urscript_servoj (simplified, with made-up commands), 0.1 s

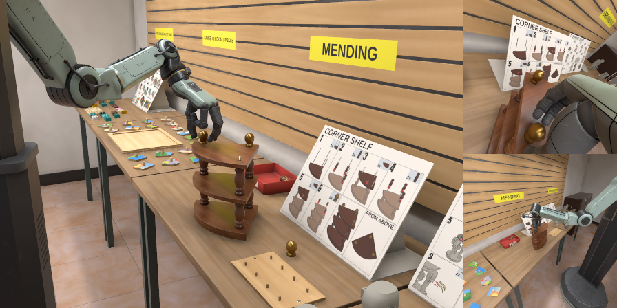R joints 41 29 76 -38 -103 82, 437 -480 247, -1 0 -100, -69 -73 0, 45, tips 19 24 148, 31 88 150, 9 88 150, -13 48 80. Torso joints 808. Base. Camera -854 -305 576, 94 -19 -29, -20 -98 0
servoj([0.7234, 0.5096, 1.3203, -0.6677, -1.8009, 1.4354])
rq_move(154)
set_thumb([0.019, 0.024, 0.148])
set_index([0.031, 0.088, 0.150])
set_middle([0.009, 0.088, 0.150])
set_ring([-0.013, 0.048, 0.080])
set_torso([0.808])
set_base([0.000, 0.000, 0.0000])

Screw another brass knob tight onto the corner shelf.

servoj([0.7461, 0.4075, 1.4874, -0.6100, -1.6491, 1.1335])
set_thumb([0.020, 0.024, 0.149])
set_index([0.030, 0.089, 0.150])
set_ring([-0.013, 0.048, 0.079])
